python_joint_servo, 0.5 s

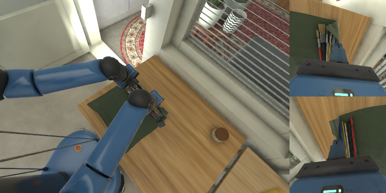R joints -22 4 86 -12 -61 -65, 544 -75 76, 51 0 -86, -86 0 -51, 2. L joints -22 3 86 -12 -61 -66, 542 76 77, 51 -1 -86, 86 -1 51, 2. Torso joints 785. Base. Camera 293 -200 679, 35 27 -90, 76 -65 9
right.servo_j([-0.378, 0.063, 1.495, -0.211, -1.064, -1.139])
right.gripper.move(0.002)
left.servo_j([-0.379, 0.054, 1.505, -0.213, -1.058, -1.143])
left.gripper.move(0.002)
torso.move(0.785)
base.move(0.000, 0.000, 0.000)

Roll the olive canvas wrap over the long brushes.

right.servo_j([-0.411, -0.006, 1.548, -0.284, -0.977, -1.073])
right.gripper.move(0.000)
left.servo_j([-0.406, -0.010, 1.554, -0.274, -0.976, -1.085])
left.gripper.move(0.000)
